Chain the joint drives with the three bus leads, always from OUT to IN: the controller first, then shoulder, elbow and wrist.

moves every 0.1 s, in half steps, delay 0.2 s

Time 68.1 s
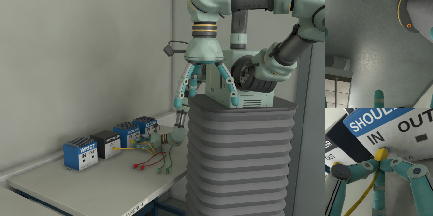C513 R466649669403516516522589541004t500492646i508506645m491505645e538574682 L525539437500600500482500598142t500582647i571459647m429459647e592483421

R474496511
Rm508496497
hold
hold
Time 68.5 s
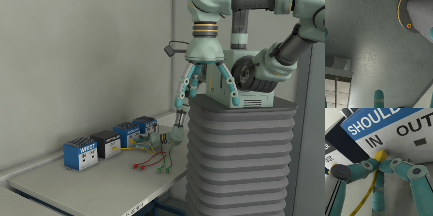C513 R465648670403516516521589541005t500491647i507506644m488506646e538574682 L525539437500600500482500598142t500582647i571459647m429459647e592483421

R486498502
R493498496
R500498492
R507498488
R507498488
hold
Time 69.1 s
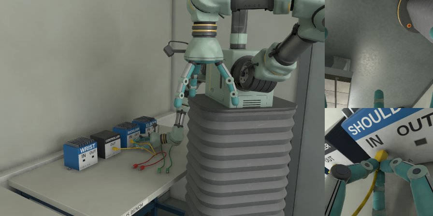C513 R465648670403516516521589541005t500491647i508506645m489507647e538574682 L524539437500600500482500598142t500582647i571459647m429459647e592483421

Rt500506497i494495497m508494495
Rt500507496i493494495m509494494
Rt500508496i491493495m510493494
Rt500509495i490493494m511492493
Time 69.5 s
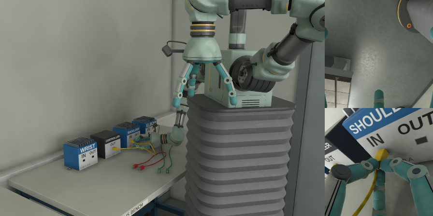C513 R465648669403516516521589541005t500491647i508506646m490507647e538574682 L524538438500600500482500598142t500582647i571459647m429459647e592483421

Rt500507496i492494495m510493494
R502498493t500501498i497497497m504496496
R500498494t500493500i505502500m496501499
Rt500490500i509504501m493503500
R507496496t500490501i509504502m492503500
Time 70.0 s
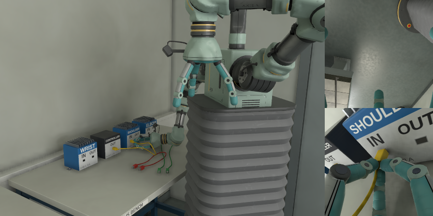C513 R465648669403516516521589541006t500490646i509506645m490507647e538574682 L524538438500600500482500598142t500582647i571459647m429459647e592483421

R521494501i507503501m493502500
R537492507t500498500i503501500m498501500
R552492511
R564490514i499500500
